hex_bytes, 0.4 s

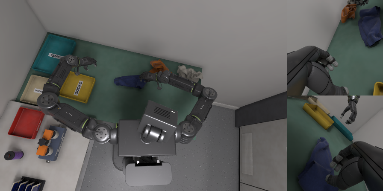R 122 1133 478, -26 96 7, -93 -27 26, 16, tips 13 25 104, 17 53 105, 3 54 105, -11 54 102, -23 56 92. L -255 1081 542, 7 100 5, -83 9 -55, 45, tips 13 -10 104, 18 -68 105, 3 -68 105, -10 -68 102, -23 -70 92. Base. Camera 1213, 10 95 30, 99 -11 0

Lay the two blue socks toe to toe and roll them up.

7ED7AD81C75B7BF8A0B128007AC8007FF84A8038008467FF80085380080984D8007FC802803800800800701800800800800800800800800800800800800800800800800800800
